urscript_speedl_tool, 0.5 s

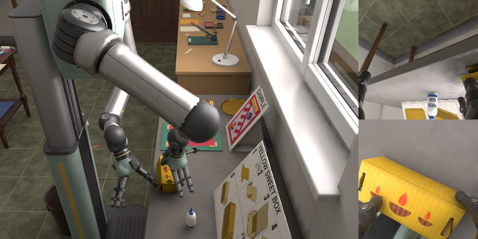R -32 906 914, -11 96 26, 50 28 -82, 101, tips 0 -59 145, 23 102 129, 0 59 147, -23 102 129. L -152 917 818, 38 81 -44, 71 5 70, 126, tips 0 75 145, 23 -103 129, 0 -74 147, -23 -103 129. Base. Camera 963, 0 58 81, 100 1 0

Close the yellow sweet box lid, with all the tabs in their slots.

speedl(in_tool([0.000, 0.000, 0.000, 0.00, 0.00, 0.00]), a=5) # right
rq_move(54) # right
set_thumb([0.000, -0.003, 0.000]) # right
set_index([0.000, 0.000, 0.000]) # right
set_middle([0.000, 0.000, 0.000]) # right
set_ring([0.000, 0.000, 0.000]) # right
speedl(in_tool([-0.012, 0.014, 0.008, 0.00, 0.00, 0.00]), a=5) # left
rq_move(1) # left
set_thumb([0.000, 0.000, 0.000]) # left
set_index([0.000, 0.000, 0.000]) # left
set_middle([0.000, 0.000, 0.000]) # left
set_ring([0.000, 0.000, 0.000]) # left
set_base([0.000, 0.000, 0.000])
